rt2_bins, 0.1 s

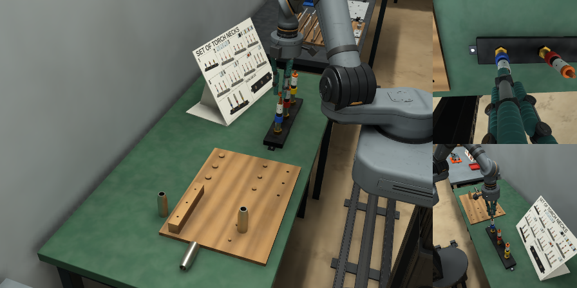R 429 -277 190, 0 0 -100, 68 -73 0, 20. Base. Camera 167 1010 892, 29 -76 -58, -93 -36 0

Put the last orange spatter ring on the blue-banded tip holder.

0 128 128 125 128 128 128 254 128 128 128
